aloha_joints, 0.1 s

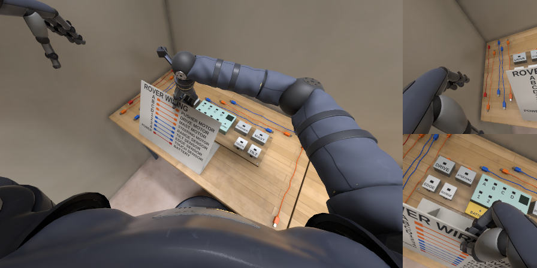R joints 79 3 -84 82 65 -83 119, 516 143 1002, -24 50 -83, 76 -43 -48, 0, tips 15 36 125, 21 51 126, 4 52 126, -12 52 122, -28 53 110. L joints 66 73 -27 109 77 -97 26, 485 406 1231, 0 0 -100, -100 0 0, 96, tips 15 12 123, 21 -106 124, 4 -106 125, -13 -107 122, -28 -104 102. Torso joints 753. Base. Camera 118 6 1448, 51 4 -86, 8 -100 0
[1.150, 1.276, -0.475, 1.898, 1.342, -1.698, 0.453, 1.00, 0.015, 0.012, 0.123, 0.021, -0.106, 0.124, 0.004, -0.106, 0.125, -0.013, -0.107, 0.122, -0.028, -0.104, 0.102, 1.378, 0.045, -1.462, 1.439, 1.130, -1.454, 2.074, 0.00, 0.015, 0.036, 0.125, 0.021, 0.051, 0.126, 0.004, 0.052, 0.126, -0.012, 0.052, 0.122, -0.028, 0.053, 0.110, 0.753, 0.000, 0.000, 0.000]

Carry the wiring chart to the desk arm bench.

[1.150, 1.276, -0.474, 1.898, 1.342, -1.697, 0.452, 1.00, 0.015, 0.012, 0.123, 0.021, -0.106, 0.124, 0.004, -0.106, 0.125, -0.013, -0.107, 0.122, -0.028, -0.104, 0.102, 1.384, 0.038, -1.469, 1.455, 1.115, -1.462, 2.097, 0.00, 0.018, 0.064, 0.112, 0.020, 0.035, 0.119, 0.004, 0.046, 0.122, -0.012, 0.047, 0.122, -0.028, 0.049, 0.110, 0.753, 0.000, 0.000, 0.000]
